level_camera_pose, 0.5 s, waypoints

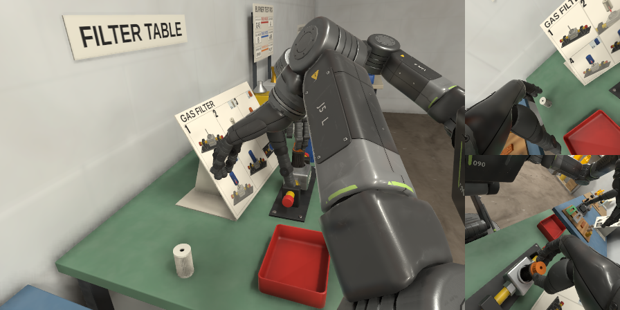R 165 312 732, 0 100 0, -3 0 -100, 19, tips 16 29 124, 24 64 125, 6 63 125, -9 40 63, -21 39 56. L 28 239 436, 0 100 0, 89 0 -46, 96, tips 15 12 123, 21 -106 124, 4 -106 125, -13 -107 122, -28 -104 102. Base. Camera 459, -2 42 91, 100 5 0
R541578433500600500497500400019t500500500i500500500m500500500r500500500l500500500 L507560359500600500589500454096t500500500i500500500m500500500r500500500l500500500 B500500500

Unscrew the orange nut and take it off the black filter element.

R541578433500600500589500454004t499516495i499491497m499492497r499501495l500501496
